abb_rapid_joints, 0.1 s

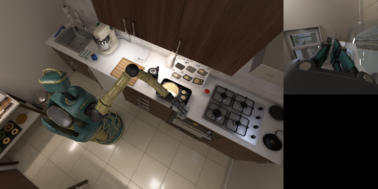R joints 122 9 -47 97 -88 -38 -95, 571 -899 219, -20 -96 -21, 42 11 -90, 9. Torso joints 693. Base. Camera 48 -779 1544, 31 24 -92, 55 -83 -3
MoveAbsJ [121.9,9.3,-47.4,97.4,-88.2,-38.0,-94.7], vmax, fine, tool0;
g_MoveTo 9.2;
Set_torso [692.7];
Set_base [0.0,0.0,0.0];

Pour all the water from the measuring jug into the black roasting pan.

MoveAbsJ [122.0,9.2,-47.5,97.5,-88.3,-37.9,-94.4], vmax, fine, tool0;
g_MoveTo 0.0;
